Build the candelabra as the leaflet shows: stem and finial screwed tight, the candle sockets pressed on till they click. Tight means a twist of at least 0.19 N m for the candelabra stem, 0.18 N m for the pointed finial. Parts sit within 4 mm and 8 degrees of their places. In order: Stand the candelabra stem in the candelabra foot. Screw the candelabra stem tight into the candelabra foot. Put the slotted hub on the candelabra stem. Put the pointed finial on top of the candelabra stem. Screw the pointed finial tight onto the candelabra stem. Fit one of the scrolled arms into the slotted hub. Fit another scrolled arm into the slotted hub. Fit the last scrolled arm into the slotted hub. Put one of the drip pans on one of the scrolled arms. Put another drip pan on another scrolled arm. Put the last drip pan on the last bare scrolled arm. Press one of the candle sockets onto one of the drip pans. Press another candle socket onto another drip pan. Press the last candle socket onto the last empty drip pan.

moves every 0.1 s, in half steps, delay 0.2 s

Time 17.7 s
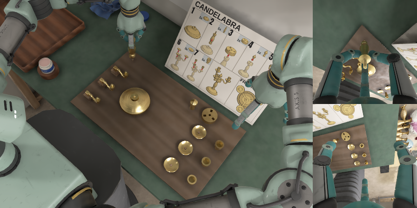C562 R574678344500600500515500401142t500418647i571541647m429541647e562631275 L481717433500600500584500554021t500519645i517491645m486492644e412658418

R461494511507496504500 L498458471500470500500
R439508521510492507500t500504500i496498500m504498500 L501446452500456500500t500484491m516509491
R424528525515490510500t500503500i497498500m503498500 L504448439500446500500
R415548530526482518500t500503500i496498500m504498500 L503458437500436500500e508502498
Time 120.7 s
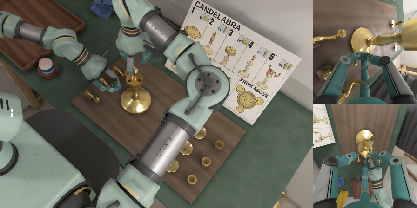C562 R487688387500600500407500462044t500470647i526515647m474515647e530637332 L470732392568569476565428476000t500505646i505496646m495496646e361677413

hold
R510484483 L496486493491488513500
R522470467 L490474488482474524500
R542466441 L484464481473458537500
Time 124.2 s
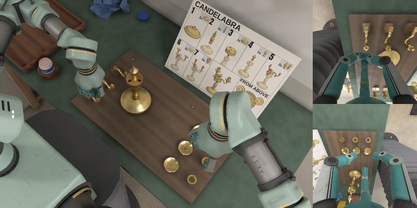C562 R539685315500600500407500462044t500470647i526515647m474515647e565640251 L452723379500600500516500599000t500505646i505496646m495496646e395665420

Rt500485504i513508503m487508503
Rt500467505i529517504m471517504
Rt500458500i538522500m463522500
Rt500466496i532519496m468519496
Rt500478495i519511495
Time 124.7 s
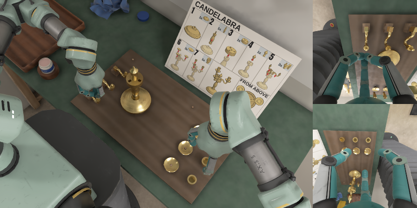C562 R539685315500600500407500462104t500439652i552530651m448530651e565640251 L452723379500600500516500599000t500505646i505496646m495496646e395665420

Rm491505497
hold
hold
Rt500501500
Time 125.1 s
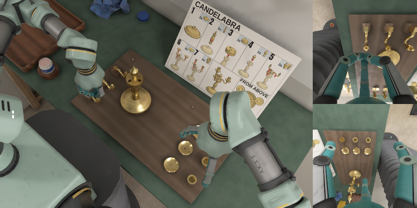C562 R539685315500600500407500462142t500417647i570541647m430541647e565640251 L452723379500600500516500599000t500505646i505496646m495496646e395665420

Lt500479486i470518471m530519471
Lt500496498i489507493m511508493
Lt500534509i526486508m474486508
Lt500559506i552470506m448470506
Lt500564501i559465502m441465502
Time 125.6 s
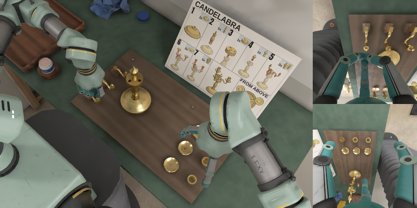C562 R539685315500600500407500462142t500418647i570541646m429541647e565640251 L452723379500600500516500599000t500507647i506497646m494497646e395665420

Li540476496m460477496
Lt500522494i524486493m476486493
Lt500513495i511494495
hold
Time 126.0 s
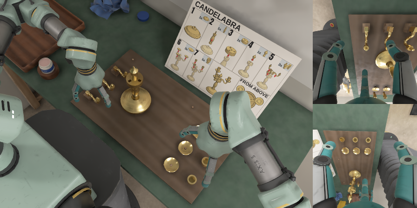C562 R539685315500600500407500462142t500418647i570541646m429541647e565640251 L452723379500600500516500599129t500573650i562464651m438464651e395665420

hold
L500506500t500494500i498501499m503502499
L500512500t500486500i490506500m510506499
L500518500t500487500i490506500
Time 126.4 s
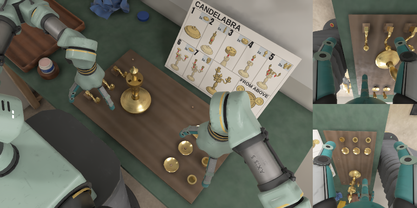C562 R539685315500600500407500462142t500418647i570541646m429541647e565640251 L452723379500600500516500599142t500582647i570460647m430460647e395665420

L500520500t500490500i490506500m509505499
L500520500t500494500i491505500m509506500
L501518502t500495500i490505500m510506500
L501518502t500496500i490505500m510506500
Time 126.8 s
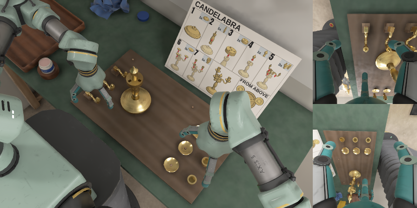C562 R539685315500600500407500462142t500418647i570541646m429541647e565640251 L452727379499600500516500599119t500567647i558467647m441466647e395667420

L499520502t500494500i490506500m510506500
L499520502t500493500i490506500m510506500
L499522502t500492500i490506499m510506499
L500528500t500491500i490506495m510506495
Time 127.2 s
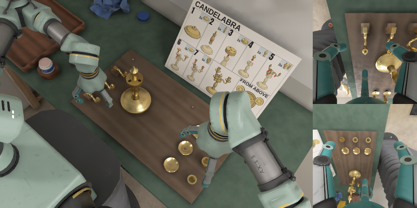C562 R539685315500600500407500462142t500418647i570541646m429541647e565640251 L453731380499600500516500599093t500559647i545474647m455474647e395670419

L498538499t500491500i490506491m511506491
L498542499t500491499i489507487m512506487
L498538499t500489495i490506491m510506491
L498526499t500488491i491505495m508505495
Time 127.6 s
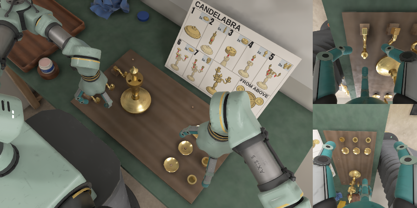C562 R539685315500600500407500462142t500418647i570541646m429541647e565640251 L453737380499600500516500599063t500548647i531482638m470482638e395673419

L498514499t500488489i497501499m503502499
L498506499t500488490i497502499m503502499
Lt500491494
Lt500494498i499501499m501500499
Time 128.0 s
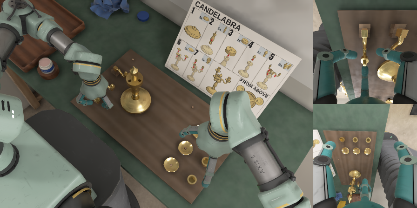C562 R539685315500600500407500462142t500418647i570541646m429541647e565640251 L453741380500600500516500599044t500534636i524486633m476486633e394676418

Lt500501503i492504496m507504496
Lt500507503i499500500m501500500
Lt500501499
Lt500492496i499501500m501501500
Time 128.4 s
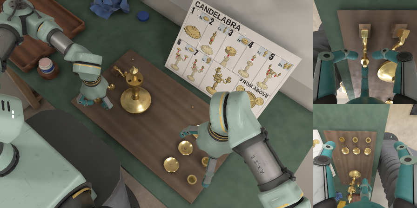C562 R539685315500600500407500462142t500418647i570541646m429541647e565640251 L453741380500600500516500599034t500530635i519489631m481489631e394676418

Lt500489498i493504501m506504501
Lt500489500i490506501m509505501
Lt500489501i491505501m509505501
Lt500490500i495503500m504502500
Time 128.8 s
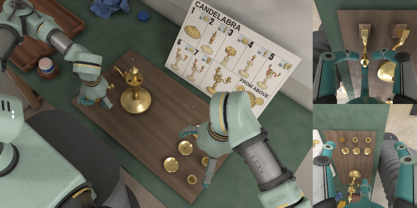C562 R539685315500600500407500462142t500418647i570541646m429541647e565640251 L453741380500600500516500599025t500522632i517490632m483490632e394676418

Lt500498500i498501499m502501500
Lt500499496i491505493m507504494
Lt500494493i485509488m513508489
Lt500493493
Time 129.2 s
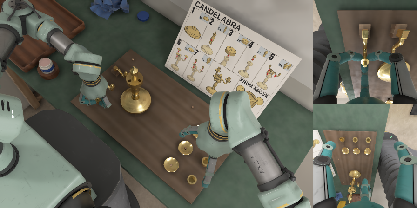C562 R539685315500600500407500462142t500418647i570541646m429541647e565640251 L452741380500600500516500599015t500516634i513492634m487492634e394676418

Lt500493495i488507491m511506492
Lm511505493
hold
hold
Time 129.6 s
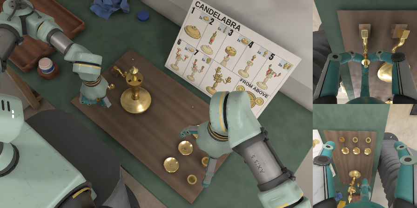C562 R539685315500600500407500462142t500418647i570541646m429541647e565640251 L452741380500600500516500599012t500517632i511494632m489494631e394676418

L499486498
L499474498
L499462498i487507490m511505492
L499458496t500491494i486508489m513506491
L499458496t500490493i484509487m514507489
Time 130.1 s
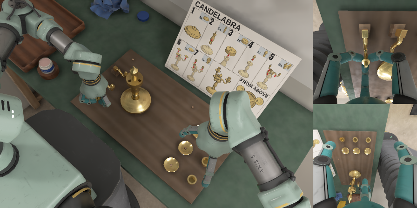C562 R539685315500600500407500462142t500418647i570541646m429541647e565640251 L452738380500600500515500599012t500517632i511494632m489494631e395674419

L497464497t500491494i485508489m513507491
L498474499t500493496i488507492m510505494
Lt500492495i487508490m512506492
Lt500491494i485509488m514507491
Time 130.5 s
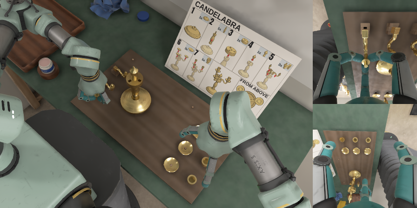C562 R539685315500600500407500462142t500418647i570541646m429541647e565640251 L453732380500600501516500599012t500517631i511494632m489494631e395671419

Lt500489493i484510486m515508489
hold
Lm515507489
L500488494
L506470484
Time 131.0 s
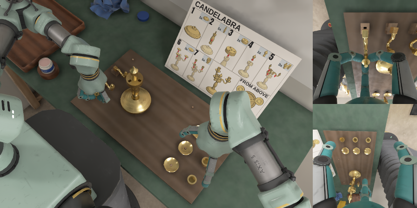C562 R539685315500600500407500462142t500418647i570541646m429541647e565640251 L453731380500600500516500599012t500517632i511494632m489495631e395670419

L518454466500498500500
L534446445501496502500e576470497
L549444422501494502500
L564446401503492503500
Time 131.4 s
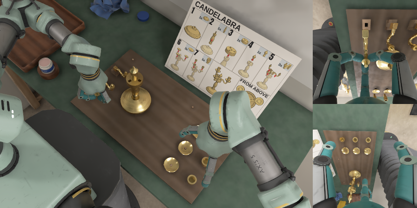C562 R539685315500600500407500462142t500418647i570541646m429541647e565640251 L455726375499600500514500599012t500517632i511494632m489494631e402667419

L573448388503490503500
R498498499 L583446388501490504500
L591442408501488504500
L602438442501488504500
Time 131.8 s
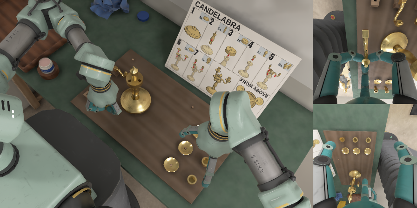C562 R539685315500600500407500462142t500418647i570541646m429541647e565640251 L468717358498600502509498600012t500517632i511494632m489494631e428663412

L607438489502488501500
L605442535502488501500
L598448570502490501500
L590452591502490501500
